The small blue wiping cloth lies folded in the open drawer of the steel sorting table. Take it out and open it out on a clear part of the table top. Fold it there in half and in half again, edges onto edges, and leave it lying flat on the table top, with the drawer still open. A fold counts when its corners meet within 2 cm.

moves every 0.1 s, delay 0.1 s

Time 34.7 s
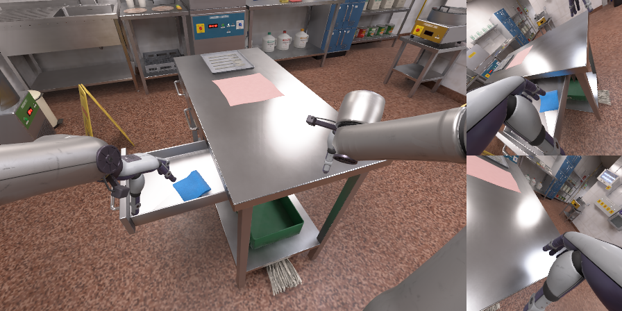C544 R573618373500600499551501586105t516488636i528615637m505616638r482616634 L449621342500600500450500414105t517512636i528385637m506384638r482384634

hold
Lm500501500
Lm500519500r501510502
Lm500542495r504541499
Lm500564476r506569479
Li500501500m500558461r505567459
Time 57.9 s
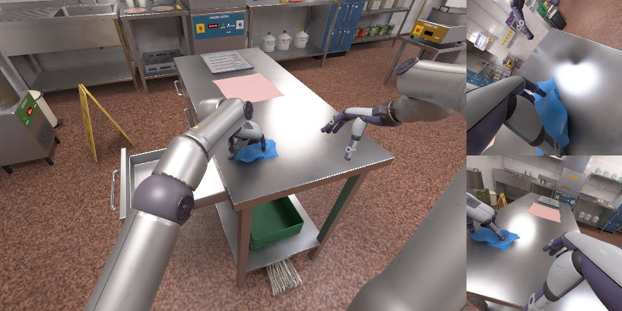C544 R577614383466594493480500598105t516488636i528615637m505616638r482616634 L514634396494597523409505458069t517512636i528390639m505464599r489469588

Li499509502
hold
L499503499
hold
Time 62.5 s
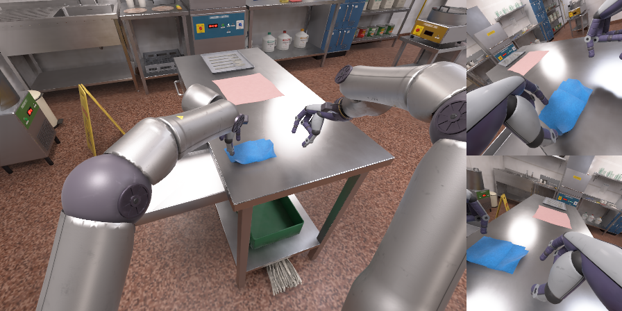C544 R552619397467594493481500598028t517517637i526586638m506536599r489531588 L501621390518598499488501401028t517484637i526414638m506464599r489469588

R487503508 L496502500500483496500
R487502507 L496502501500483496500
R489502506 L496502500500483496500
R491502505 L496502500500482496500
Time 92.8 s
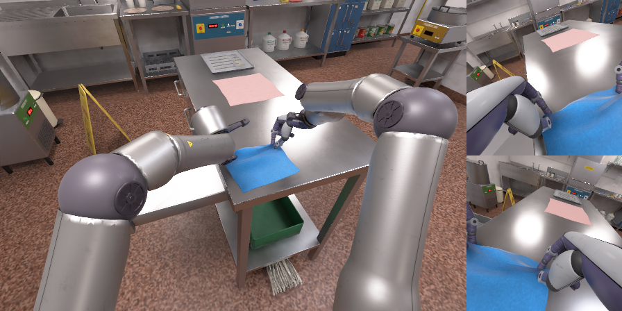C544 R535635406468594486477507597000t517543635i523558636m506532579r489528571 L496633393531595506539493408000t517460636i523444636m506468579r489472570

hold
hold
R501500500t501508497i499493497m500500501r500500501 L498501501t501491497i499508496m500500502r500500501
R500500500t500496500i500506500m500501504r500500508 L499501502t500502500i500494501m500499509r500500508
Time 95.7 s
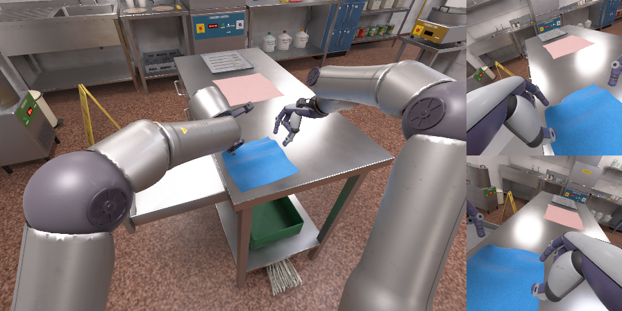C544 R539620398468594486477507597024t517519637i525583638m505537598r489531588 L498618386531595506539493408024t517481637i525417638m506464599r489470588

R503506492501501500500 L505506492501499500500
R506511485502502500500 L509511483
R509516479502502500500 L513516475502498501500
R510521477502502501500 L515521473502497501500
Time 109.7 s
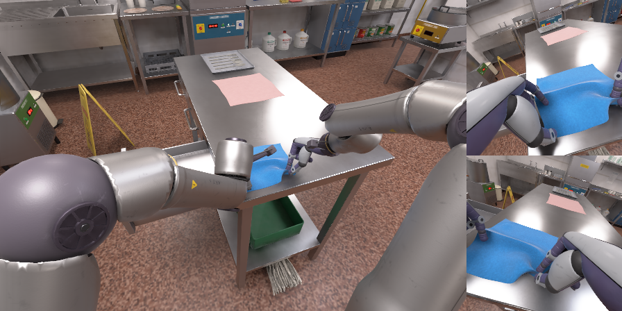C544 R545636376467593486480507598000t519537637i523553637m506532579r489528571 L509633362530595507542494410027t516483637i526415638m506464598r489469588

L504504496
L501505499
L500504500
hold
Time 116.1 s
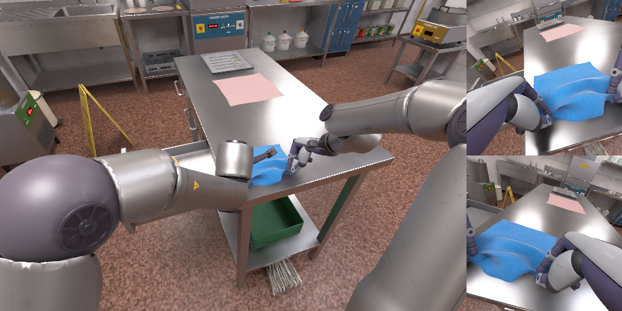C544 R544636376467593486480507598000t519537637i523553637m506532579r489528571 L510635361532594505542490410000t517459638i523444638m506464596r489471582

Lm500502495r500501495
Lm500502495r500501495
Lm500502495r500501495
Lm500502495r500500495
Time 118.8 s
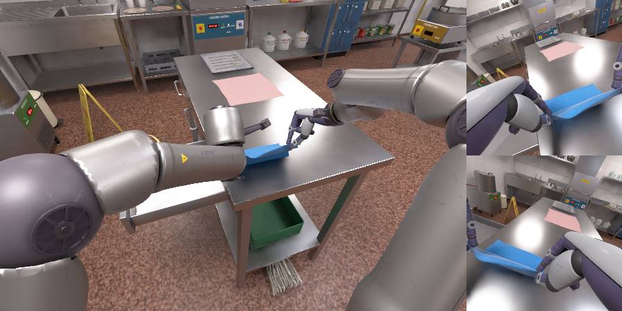C544 R543619390468594490472500596000t518538637i523555638m506532580r489528571 L504618376529595511535500406000t516458638i523443639m506466592r489472571

R494523520500499500500 L493523523500501500500
R496523514500499500500 L495523516500501500500t502486496i499512495
R498521509 L497522510t501488496i499511496r500500499
R499518504 L498519505
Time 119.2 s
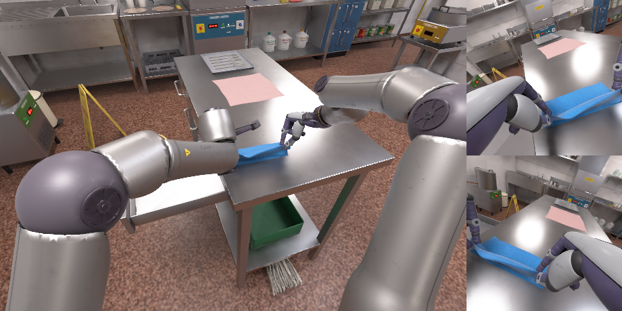C544 R541629397468594489471501596000t518538637i523555638m506532580r489528571 L501628384529595509533499406000t516458638i523443638m506466592r489472571

R500510501 L500511501
hold
L500500500t502488497m500502495
hold
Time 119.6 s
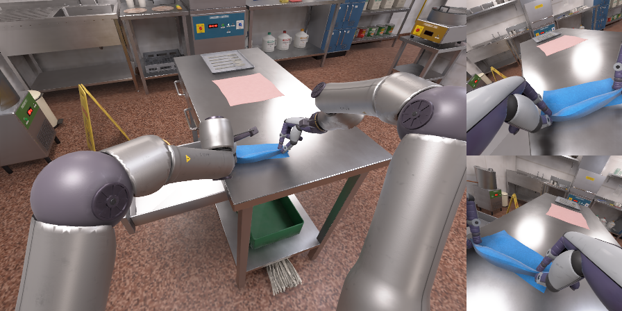C544 R541632398468594490471500596000t518538637i523555638m506532580r489528571 L501631385529595510533499406000t516458638i523443639m505466592r489472571

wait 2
R500489498 L500488498
R500477495 L501476495
R502470489501501500500 L503469488501499500500
R504471483 L505471481
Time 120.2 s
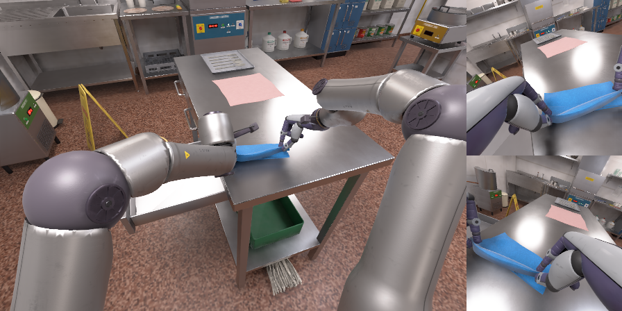C544 R541626396468594490471500596000t518538637i523555638m506532580r489528571 L502625384529595510534500406000t516458638i523443639m505466592r489472571

R506476475500502500500 L507476473500498500500
R508486470 L509487469
R508498468 L510499467
R508510469 L509509469
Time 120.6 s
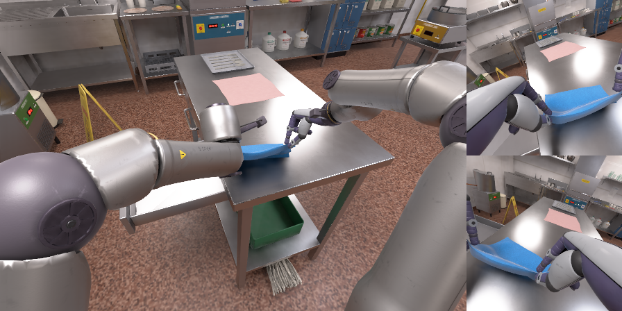C544 R544618385468594491474500596000t518538637i523555638m505532580r489528571 L505617372529595511536500407000t516458638i523443639m506466591r489472571

R507516474 L508515474
R506518479 L507518478
R505518485 L505518484
R504515488 L504516488
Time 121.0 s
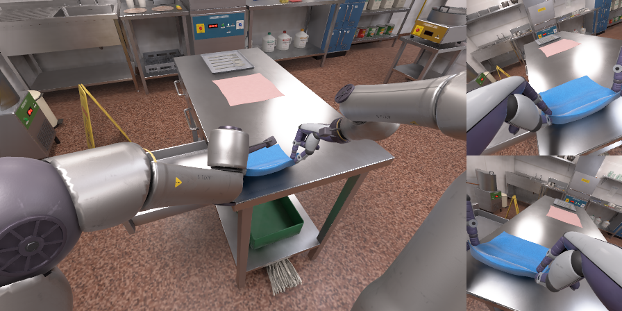C544 R547625375467594491473500596000t518538637i523555638m506532580r489528571 L508623361529595511536500407000t516458638i523443639m506466591r489472571

R502509493 L502509493
hold
hold
hold
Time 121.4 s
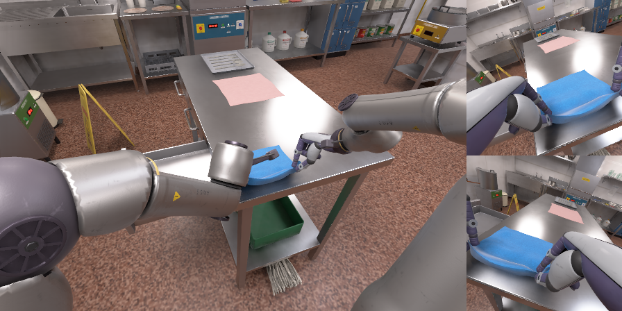C544 R547628372467594491473500596000t518538637i523555638m505532580r489528571 L509626358529595511536500407000t516458638i523443639m505466591r489472571

hold
L500501500
R499499504497500499500 L498500504497500499500
R497497510491500498500 L495497510491499497500
R496495516486500497500 L493495516487499496500
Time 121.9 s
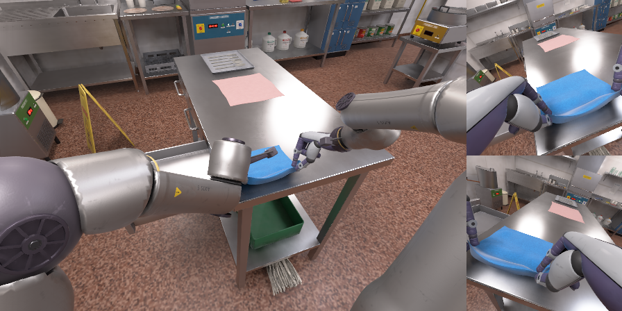C544 R547627374469594485473506596000t518538637i523555638m505532580r489528571 L507626360531595505536493407000t516458638i523443639m505466591r489472571

R495495519485500496500 L494494518486500495500
R494496522485499496500 L493496519485501494500t502485495i499514494
R492497525485499496500 L493498522485502495500t502483495i499516494
R492501527488499497500 L493502524488503496500t501487496i499512496r500500499
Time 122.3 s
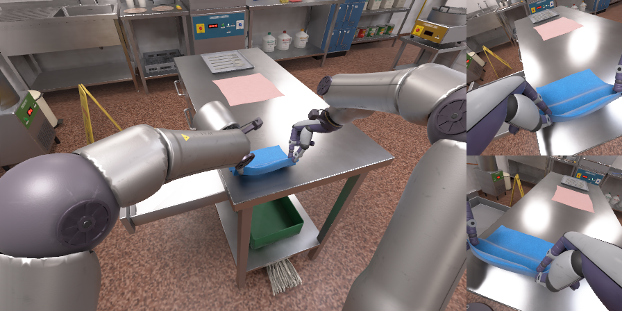C544 R545625382475590464474530592000t518538637i523554638m506532580r489528571 L505624368538591485534471411000t516458638i523443639m506466591r489472571

R491506526494498498500 L492506524t501488496i499511496
R493510522501498500500 L492510522501502500500
R495511517507499502500 L494512517507501503500r500500501
R497512513511500503500 L495513513510500504500m500502495
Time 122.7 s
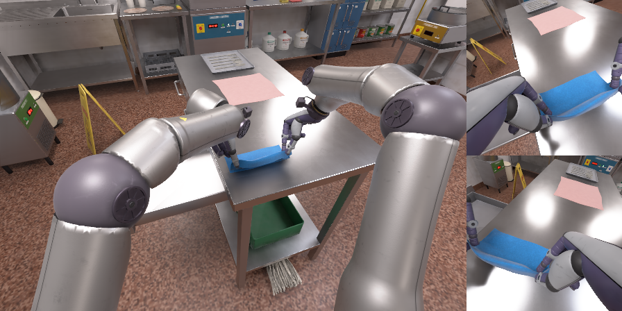C544 R542629392476589462472531591000t518538637i523554638m505532580r489528571 L502628377538591483532470410000t516459638i523444638m506466591r489472571

R498512508512500503500t500511497i499490496 L498511509511500504500t502485496i499511496
R498509506510500503500t500512496i499488495m500500499r500500499 L499509506510500503500t502484495i499513495r500500499
R499504503t499509498i499491497 Lt502482494i499515494
Lt502480493i499516493
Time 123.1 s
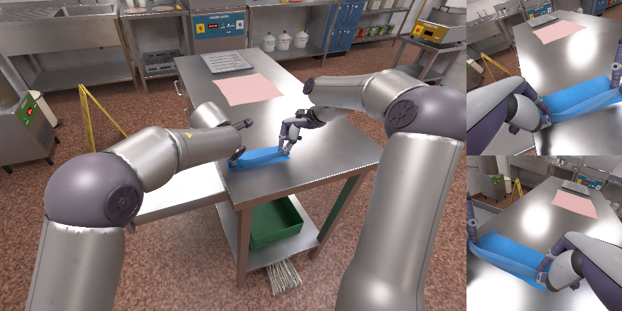C544 R540632395473593474471518594000t518538637i523555638m505532580r489528571 L501631381534594494532483407000t516459638i523444638m506466591r489472571

Rm500499500 Lt502479493i498518492
Rt500510497 Lt502478493
R500496498501501500500m500500501 L500498498501500501500
R500486495504501501500r500500501 L501488494504499502500
R501475490506501502500 L502476490506499502500m500501495
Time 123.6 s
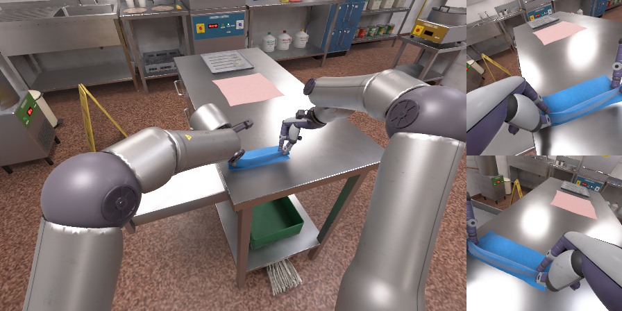C544 R541631395472593475471516594000t517538637i523554638m505532580r489528571 L501630380534594496533484407000t515459638i523444638m506466591r489472571

R502467485507501503500 L503466486507499502500t502482494i499515494
R502463482507501502500 L503463482507499502500t501487496i499510496
R502464479506501502500 L505463478506499502500
R503466476504501502500 L505465476504499502500t502487496m500501495
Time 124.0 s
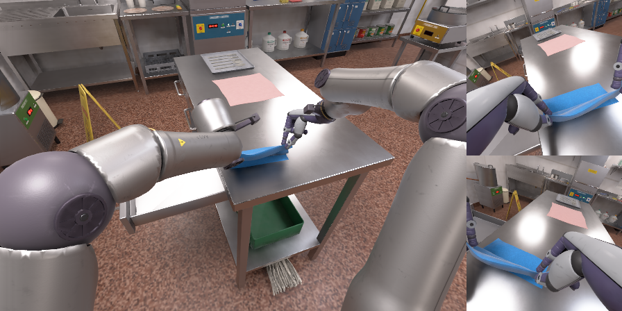C544 R541617389469594486473506596000t517538637i523554638m505532580r489528571 L502616374531595506535495406000t516459638i523444638m506466590r489472570

R505467474503501501500 L506467474503499502500
R505468473503501501500 L506469473502499501500t502487496i499511496
R505470471 L507471472
R506473470 L507473470500500500500
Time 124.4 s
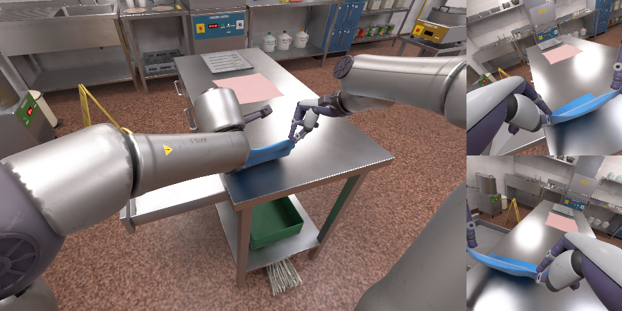C544 R543602377467594492474500597000t517538637i523554638m506532580r489528571 L504602363529595511536500407000t516458638i523443639m506466590r489472570

R507476468t500511497i499490496 L508475468m500501495
R508480466t500510497i499491496m500500499r500500499 L510480466
R510488464 L511489464500500501500t502486496i499512496
R510496465 L510496466i499511496
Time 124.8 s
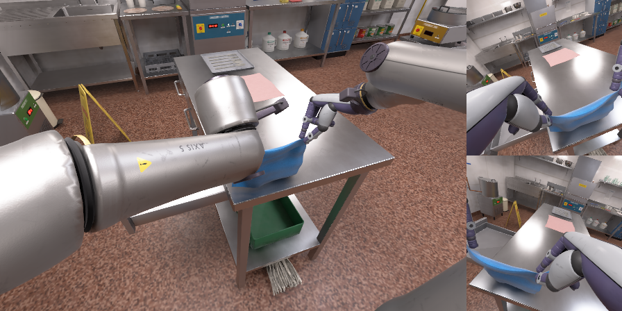C544 R547593363467594492474500597000t517538637i523554638m505533580r489528571 L508592348529595512536500407000t516459638i523444638m506466589r489472570

R508501472500500500500 L509501472
R505503481m500499500 L506503481t502487496i499510496
R503503491 L503502491m500501495
R501501498
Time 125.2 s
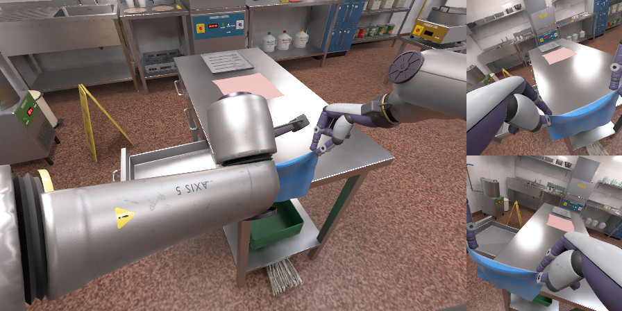C544 R550593352467594492475499597000t517539637i523555638m506532580r489528571 L511592338528595512536501407000t516459638i523444638m505466589r489472570

Lr500500501
Rr500500501
Lm500501495
hold
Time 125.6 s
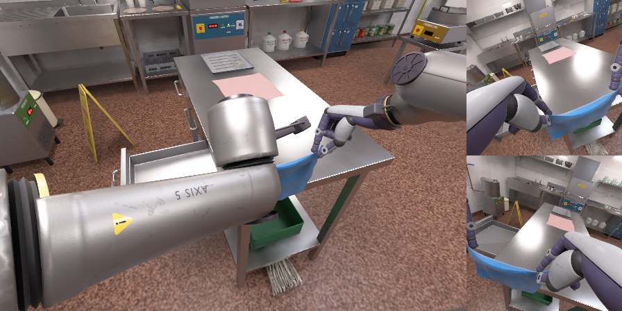C544 R550593352467594492474500597000t517539637i523555638m506532580r489528571 L511592337528595512536501407000t516459638i523444638m506466589r489472571

hold
Lm500501495
hold
Lm500501495
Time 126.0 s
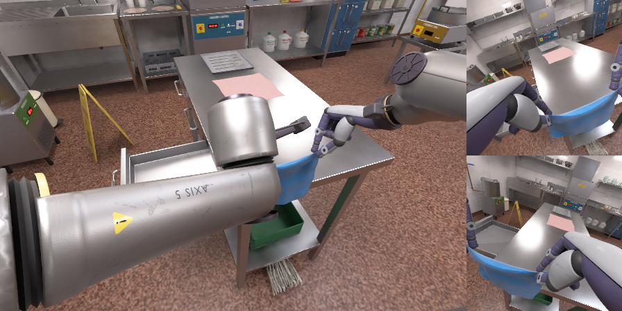C544 R550593352467594491474500597000t517539637i523555638m505532580r489528571 L511592337528595511536500407000t515459638i523444638m506466588r489472571

hold
Lm500501495
Lm500501495
hold
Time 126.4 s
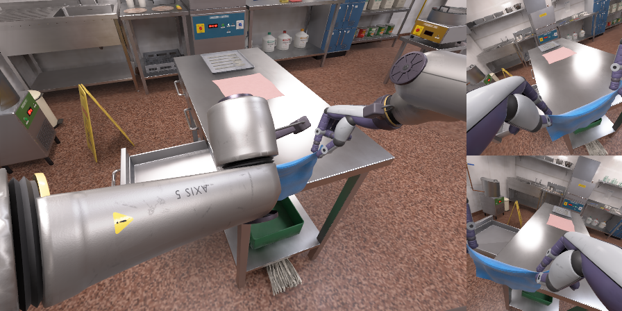C544 R550593352467594491474500597000t517539637i523555638m506532580r489528571 L511592337528595511536500407000t515459638i523444638m506466587r489472571

Lm500501495
hold
hold
hold
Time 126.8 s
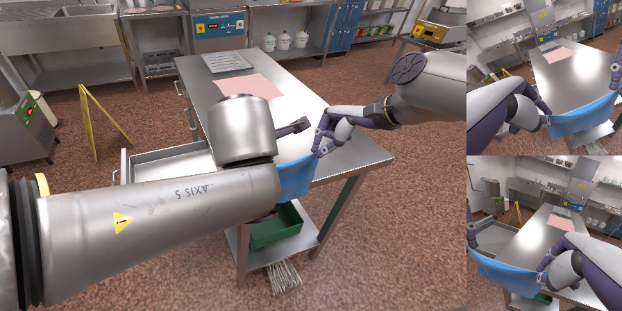C544 R550593352467594491474500597000t517539637i523555638m506532580r489528571 L511592337528595511536500407000t515459638i523444638m505466586r489472571

Lm500501496
hold
Lm500501496
hold
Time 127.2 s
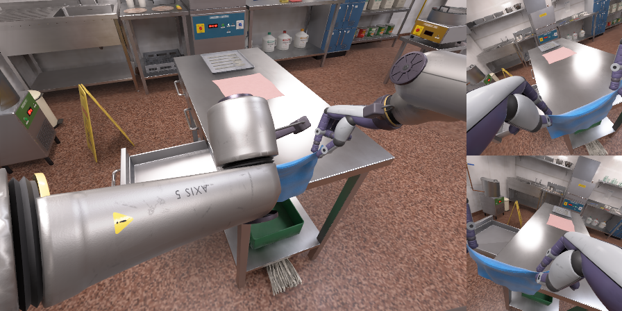C544 R550593352467594491474500597000t517539637i523555638m506532580r489528571 L511592337528595511536500407000t515459638i523444638m506466585r489472571

Lm500501496
hold
hold
Lm500501496
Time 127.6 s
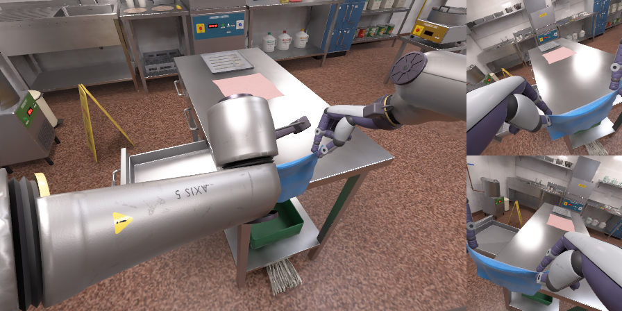C544 R550593352467594491474500597000t517539637i523555638m505532580r489528571 L511592337528595511536500407000t515459638i523444638m506467584r489472571

R499505502 L500506502
R498515505 L498515506500500499500
R496522512499499499500 L496522513
R494523519 L493523520
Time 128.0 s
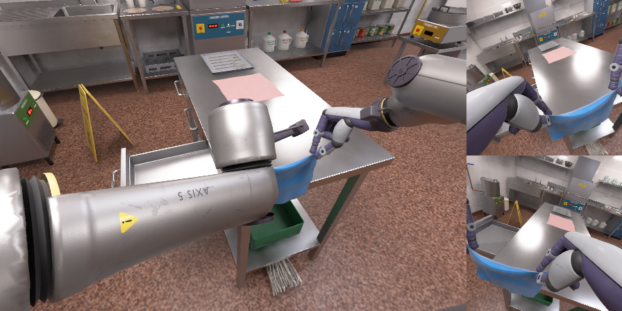C544 R549597354467594491474500597000t517539637i523555638m505532580r489528571 L510597339529595511536500407000t515459638i523444638m506467584r489472571

R492522525 L492522525
R491519528 L490518528t502486496i499511496m500501496
R491517530 L490517530t502487496i499510496
R490516530 L489516530500500500500t502486496i499511496
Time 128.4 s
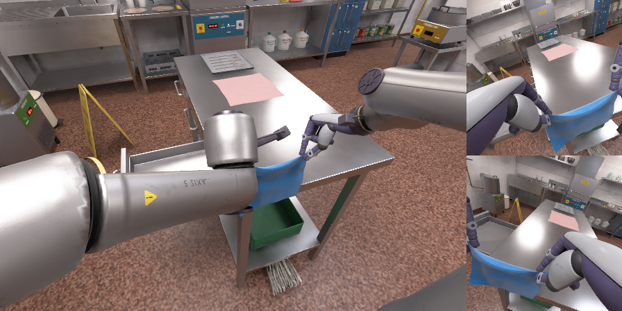C544 R546606365467594490473501596000t517539637i523555638m505532580r489528571 L507606351529595511536500407000t515459638i523444638m506467584r489472571

R491516530 L490516529t502487496i499510496m500501496r500500499
R491516529 L490517529t502486496i499511496
R491517528 L490517528t502487496i499510496
R491516526 L490516526
